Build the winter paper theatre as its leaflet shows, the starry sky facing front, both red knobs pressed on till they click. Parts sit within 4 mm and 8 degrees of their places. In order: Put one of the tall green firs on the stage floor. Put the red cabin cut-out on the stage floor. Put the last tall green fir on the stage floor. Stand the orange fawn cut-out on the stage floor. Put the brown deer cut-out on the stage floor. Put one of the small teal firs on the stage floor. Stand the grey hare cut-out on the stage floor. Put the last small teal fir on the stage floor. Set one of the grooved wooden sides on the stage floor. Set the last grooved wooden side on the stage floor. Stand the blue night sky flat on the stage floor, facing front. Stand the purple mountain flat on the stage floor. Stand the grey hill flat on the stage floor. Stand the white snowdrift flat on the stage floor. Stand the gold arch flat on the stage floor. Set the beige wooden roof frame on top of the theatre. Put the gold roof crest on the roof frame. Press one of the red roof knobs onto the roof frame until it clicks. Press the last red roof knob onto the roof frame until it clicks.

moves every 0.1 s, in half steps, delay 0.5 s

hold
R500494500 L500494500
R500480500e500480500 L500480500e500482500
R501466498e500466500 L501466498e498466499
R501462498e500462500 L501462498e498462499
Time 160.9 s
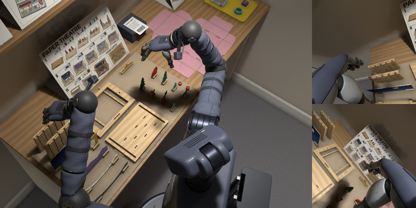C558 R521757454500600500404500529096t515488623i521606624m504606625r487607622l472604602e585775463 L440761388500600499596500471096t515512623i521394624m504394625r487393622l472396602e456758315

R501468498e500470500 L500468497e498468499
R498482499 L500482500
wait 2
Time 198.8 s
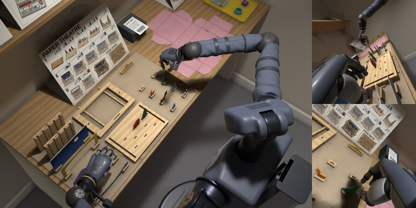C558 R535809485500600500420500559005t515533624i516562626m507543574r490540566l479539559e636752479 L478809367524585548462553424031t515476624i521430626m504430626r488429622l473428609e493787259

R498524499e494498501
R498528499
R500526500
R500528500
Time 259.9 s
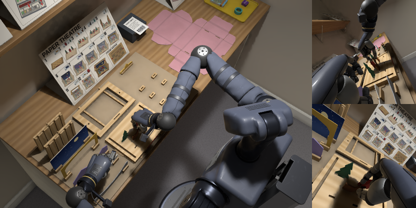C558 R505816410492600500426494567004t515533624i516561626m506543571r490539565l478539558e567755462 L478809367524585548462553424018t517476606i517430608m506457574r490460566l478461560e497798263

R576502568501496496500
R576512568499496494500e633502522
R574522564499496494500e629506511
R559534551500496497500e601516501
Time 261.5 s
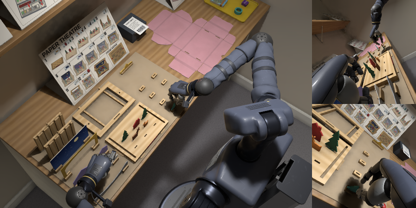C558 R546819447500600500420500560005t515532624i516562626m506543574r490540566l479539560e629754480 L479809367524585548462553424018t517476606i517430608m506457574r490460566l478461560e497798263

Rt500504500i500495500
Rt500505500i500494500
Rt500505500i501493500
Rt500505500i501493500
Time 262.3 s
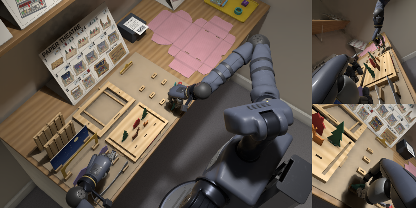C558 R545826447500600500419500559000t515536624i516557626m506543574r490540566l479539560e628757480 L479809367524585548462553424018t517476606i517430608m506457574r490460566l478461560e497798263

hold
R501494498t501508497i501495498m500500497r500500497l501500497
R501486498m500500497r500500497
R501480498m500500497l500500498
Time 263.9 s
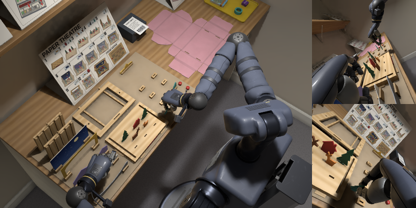C558 R535815434494599513422487561000t515536624i517551625m506544565r490541558l478541552e605754479 L479809367524585547462553424018t517476606i517430608m506457574r490460566l478461560e497799263

R488530480516504508500e416454417
R498522493509504505500e454476452
R500506500
hold
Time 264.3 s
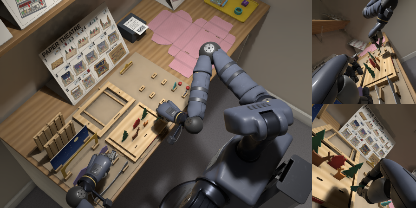C558 R526816422480591537430460559000t515536624i517551625m506544565r490541558l478541552e569755463 L479809367524585547462553424018t517476606i517430608m506457574r490460566l478461560e497798263

hold
R503504500495502496500
R504506498491506492500
R507506498i500497499r500501500
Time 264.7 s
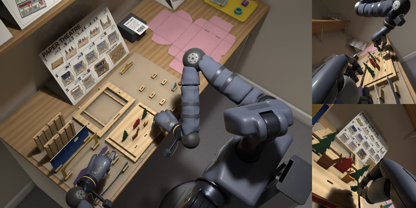C558 R524820419477586545433452557000t515536624i517551625m506544564r490541558l478541552e557749452 L479810367524585548462553424018t517476606i517430608m506457574r490460566l478461560e497798263

R507506498
R504504495498500499500
R501502496497500495500
R496500499493500489500
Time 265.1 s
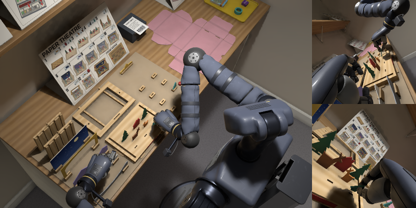C558 R524820419480588544433455559000t515536624i517551625m506544565r490541558l478541552e558749452 L479809367524585548462553424018t517476606i517430608m506457574r490460566l478461560e497798263

R490498502486500486500
R491498511477498486500t502509498
R493498515472494490500e552476544
R497498516474494494500
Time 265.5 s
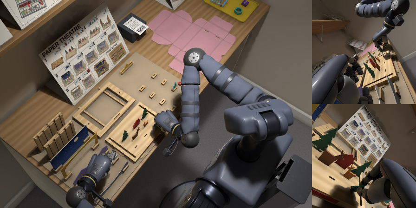C558 R525821419482589542433458561000t515537624i517551625m506544565r490542558l478541552e558751453 L479809367524585548462553424018t517476606i517430608m506457574r490460566l478461560e497798263

R501500514477496496500
R501500514477498499500
R500500513480498499500
R501500508487498500500
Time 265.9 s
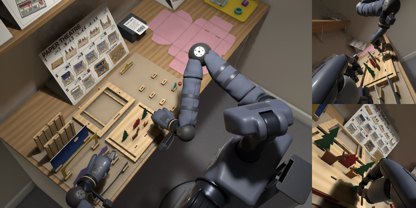C558 R524821419491595530429473565000t515537624i517551625m506544565r490542558l478541552e563748458 L479809367524585548462553424018t517476606i517430608m506457574r490460566l478461560e497798263

R500500503
hold
hold
R497504503499500502500
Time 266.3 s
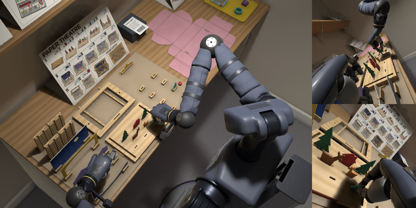C558 R524821422493599512426487566000t515537625i517551626m506544565r490542558l478541552e575746467 L479809367524585548462553424018t517476606i517430608m506457574r490460566l478461560e497798263

R498508506497498503500
R499510507499498504500
R499510507499500504500t502507498i501497499
Rt500502500i500499500
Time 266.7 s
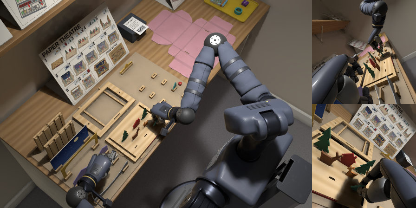C558 R524821422493599508426489566000t515537625i517552626m506544565r490542558l478541552e579746469 L479809367524585548462553424018t517476606i517430608m506457574r490460566l478461560e497798263

Rt500499500i500501500
Rt500498500i499502501
Rt500497500i499504501
Rt500496500i499505501
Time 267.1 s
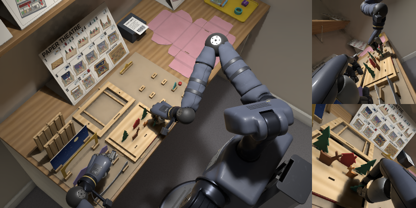C558 R523823423491599507425488565000t515537625i517552626m506544565r490542558l478541552e580747470 L479809367524585548462553424018t517476606i517430608m506457574r490460566l478461560e497798263

Rt500495500i499508500m500499504r500498503l500499503
Rt500499499m500500506r500497504
Ri500504499m500499507r500497504
Rt500502499m500500505r500500505l501498503
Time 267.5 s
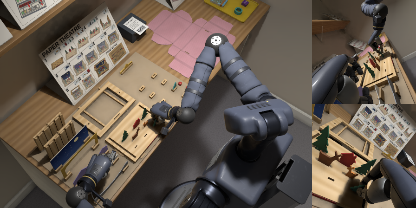C558 R523824424490599507425488566000t515535625i516553626m506544565r490542558l478541552e581748471 L479809367524585548462553424018t517476606i517430608m506457574r490460566l478461560e497798263

R500496500t500501500m500500502l501498503
R501482498m500500502r500501503l501499503
R506468502499498502500
R524468525496496502500e558470525
